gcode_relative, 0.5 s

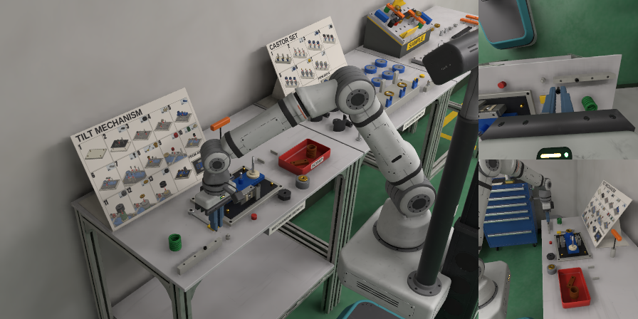R 433 413 83, 1 1 -100, 8 100 1, 9. Camera -320 1263 1081, 51 -64 -57, -78 -62 0

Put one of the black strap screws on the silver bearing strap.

G91 G1 X21.9 Y-96.8 Z32.3 A-0.2 B0.1 C0.0 S0.4
